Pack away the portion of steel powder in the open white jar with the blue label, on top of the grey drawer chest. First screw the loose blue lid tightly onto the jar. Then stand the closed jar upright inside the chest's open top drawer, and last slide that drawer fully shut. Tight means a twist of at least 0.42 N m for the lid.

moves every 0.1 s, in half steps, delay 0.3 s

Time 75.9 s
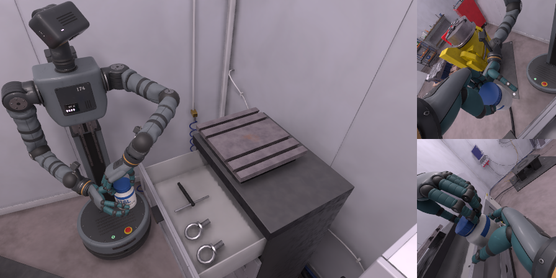C540 R434702408596514525525506403096t515488623i521602625m504607625r487607621l472604602e330700462 L433686408504600501598496521052t514488624i522420626m505422625r488428622l472426609e470635473

hold
hold
hold
hold
hold
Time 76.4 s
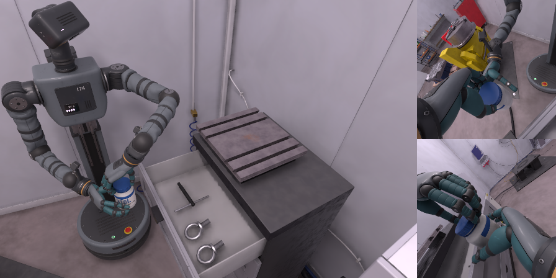C540 R434702408596514525525506403096t515488623i521602625m504607625r487607621l472604602e330700462 L433686408504600501598496521052t516488624i522420626m505422625r488428622l472426609e470635473

hold
hold
hold
hold
hold
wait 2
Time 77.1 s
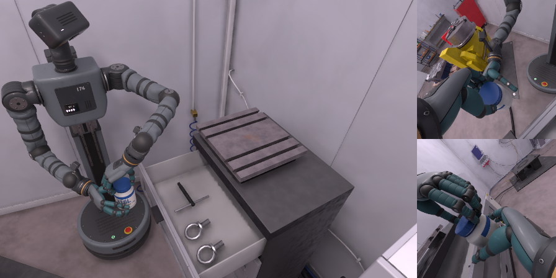C540 R434702408596514525525506403096t515488623i521602625m504607625r487607621l472604602e330700462 L433686408504600501598496521052t516488625i522420626m505422625r488428622l472426609e470635473

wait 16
Lt503459489m500514496
R492498500
R483498497
R468496494e464494475 L500492502500498500500
R451494490 L507490503500494500500
R438490486 L516486507500486500500
R432484485 L524482509500478500500
R434482485 L535478511500470500500
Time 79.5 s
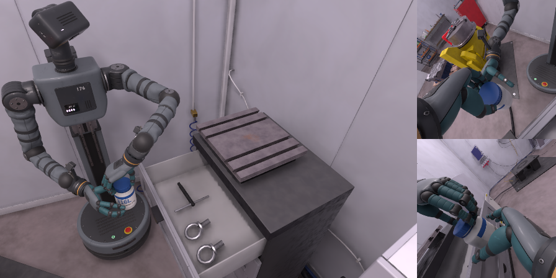C540 R429701407596514525525505403096t515488623i521602625m504607625r487607621l472604602e325699460 L434686408503600501597497522052t516488625i521420626m504422625r488428622l472426609e470635473

R442482487 L541478512500466498500
R457484490 L543472512500464498500e518482537
R473490495 L543472512500464500500e516484538
R485492499 L543478512500464500500t502459489e513490534
L544486513500464500500e512488536
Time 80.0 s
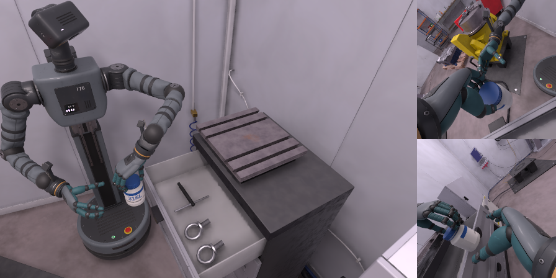C540 R412697403596514525525506403096t515488623i521602625m504607625r487607621l472604602e308694454 L443682410503600502589496546052t516488625i521420626m504422625r488428622l472426609e475633481

L544488513500464500500
L543490512500464498500
L541492512500464498500
R498500500 L541492512500464500500
L541492512500466500500
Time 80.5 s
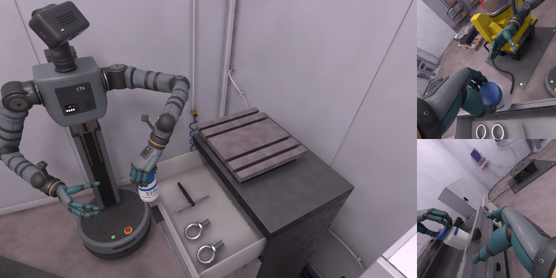C540 R410696402596514525525506403096t515488623i521602625m504607625r487607621l472604602e304692453 L456679413502600503567496574052t515488624i521420626m504422625r488428622l472426609e479630493

L543492512500466498500
L543494512500464498500
L541496512498464500500
L541500512500464500500
L541504512500464498500e501494514
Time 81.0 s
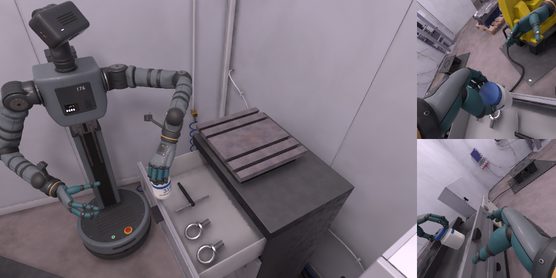C540 R410696402596514525525506403096t515488623i521602625m504607625r487607621l472604602e304692453 L468679416502600504538496592052t515488624i521420626m504422625r488428622l472426609e481630502

L541510510500464498500e500496512
L541518510500464500500e500500510
L541528512500464500500
L543532512500464498500
L541534512500464498500
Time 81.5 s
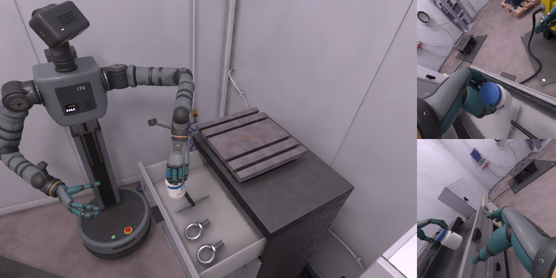C540 R410697402596514525525506403096t515488623i521602625m504607625r487607621l472604602e304692453 L481683419500600503504497600052t514488624i521420626m504422625r488428622l472426609e481629508

L541536512500464498500
L541536512500464500500
L541536512500464500500
L541536510500466498500
L539536510500468498500
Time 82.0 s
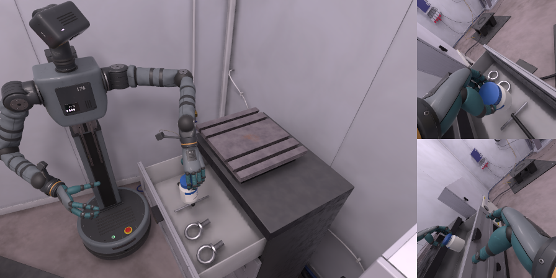C540 R410696402596514525525506403096t515488623i521602625m504607625r487607621l472604602e304692453 L493695422499600503469497595052t514488624i521420626m504422625r488428622l472426609e481632510

L533542512500474500500
L529548512500480500500
L523554512500488498500e498520480
L518556510e498522478
L514550509500498498500e496522480
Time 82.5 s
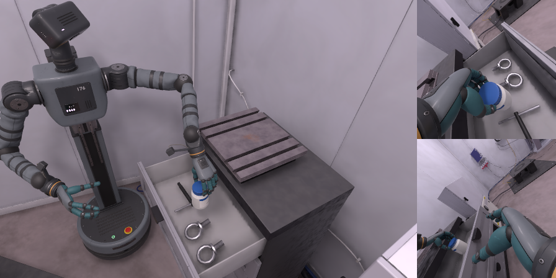C540 R410696402596514525525506403096t515488623i521602625m504607625r487607621l472604602e304692453 L505708425497600503443496582052t514488624i521420626m504422625r488428622l472426609e481636508

L508540509e496522482
L503528505e497518484
L498520502t505459489i499527494e497514484
L498508500e498508488
L496500501e500504488
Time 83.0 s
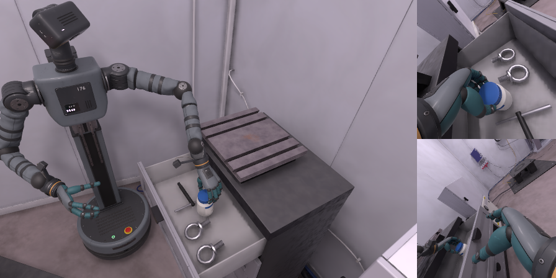C540 R410697402596514525525506403096t515488623i521602625m504607625r487607621l472604602e304692453 L510724428498600503440497580052t514488624i521420626m504422625r488428622l472426609e480642504

L496498503
hold
hold
L494502501t503464492i498524495m501513497
Lt501483498i499511499m500506499
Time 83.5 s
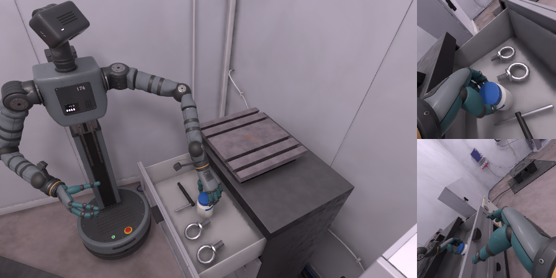C540 R410696402596514525525506403096t515488623i521602625m504607625r487607621l472604602e304692453 L510727428498600502440497580052t515488625i522420626m504422625r488428622l472426609e480644502

L494502501t501500500i501500500m500499500
Lt501501500i501499500r500499500l500499500
Lt501501500i501498500m500498500r500498500l500498500
Lt501501500i500498500m500498500r500497500l500496500
Lt501503500i500496500m500496500r500495500l500495500
Lt501508500i499491500m501490500r500486500l500487500
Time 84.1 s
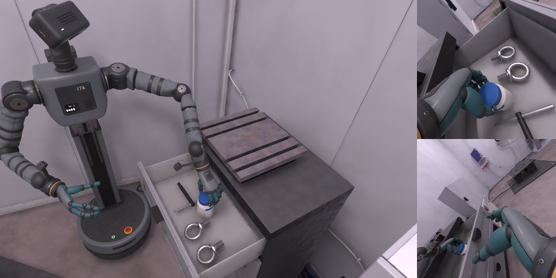C540 R410696402596514525525506403096t515488623i521602625m504607625r487607621l472604602e304692453 L510727428499600502440497580056t514491624i522418626m504420625r488427622l472425609e480645502

Lt501511500i499487500m501486500r500484500l501487499
Lt500510500i499488500m500487500r500483500l501488497
Lt500505500i500494500m500494500l500491497
Li500500499
hold
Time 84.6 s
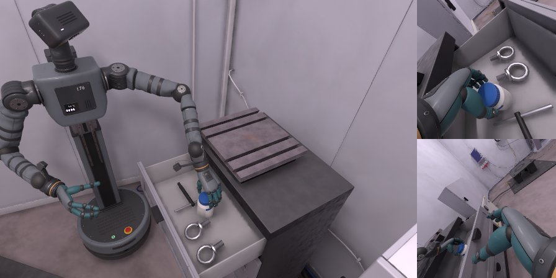C540 R410696402596514525525506403096t515488623i521602625m504607625r487607621l472604602e304692453 L510728427498600502440497580078t515500625i521406626m504408626r488411622l473410609e479645502

L496492503t500499500
L496482501
L493466497
L487452497
L481444496501504496500
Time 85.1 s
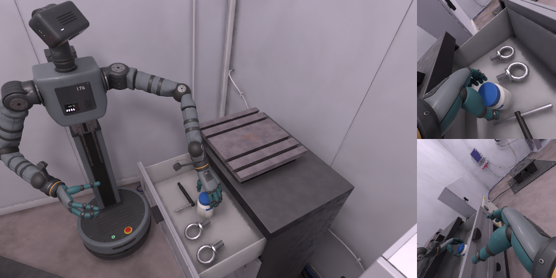C540 R410696402596514525525506403096t515488623i521602625m504607625r487607621l472604602e304692453 L510727428498600503440497580084t515503625i521404625m504404626r488404622l473405607e480644502

L473444495502508489500i500502501l500502501
L464456495503512483500t500496500i500506501m500505500r500504500l500505502
L460470496504516479500i500506500
L456478497505518474500t500496500i500503500m500505500r500504500l500504501
L451484498506520470500t500496500i500503500m500505500r500504500l500504501
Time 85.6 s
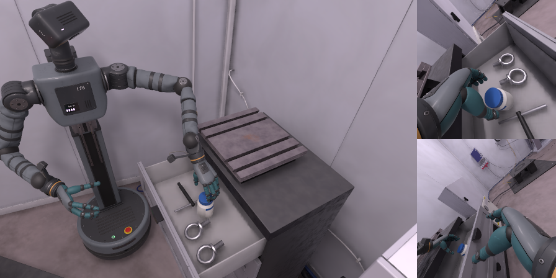C540 R410696402596514525525506403096t515488623i521602625m504607625r487607621l472604602e304692453 L505714426504600503443500582083t515502625i521405626m504404626r488404622l473406607e481639506

L443488500506520468500i500504500m500505500r500504500l500505500e500498490
L436488499506518468500t500497500i500503500m500505500r500504500l500506500
L429486494508516468500t500496500i500503500m500505500r500504500l500505500
L421488494510514467500i500504500m500505500r500504500l500505500
L412488490510512467500t500496500m500505500r500505500l500505500
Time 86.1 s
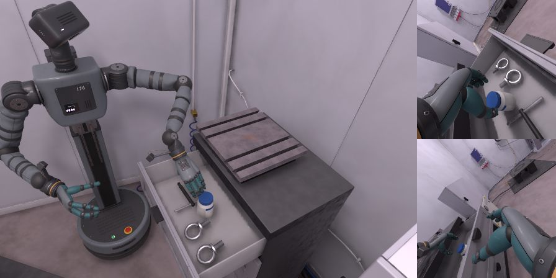C540 R410696402596514525525506403096t515488623i521602625m504607625r487607621l472604602e304692453 L493708426532595505460509591068t515496625i521413626m504413626r488411622l473414609e481638507

L405488485512510467500t500496500i500504500m500505500r500505500l500505500e477514407
L398490480515506466500t500496500i500505500m500505500r500505500l500505500e462516385
L395494477516504468500t500496500m500505500r500505500l500505500e444524379
L399510474517502472500t500496500i500505500m500505500r500505500l500505500e427532382
L406524472517500474500t500496500i500505500m500505500r500505500l500505500e413538393
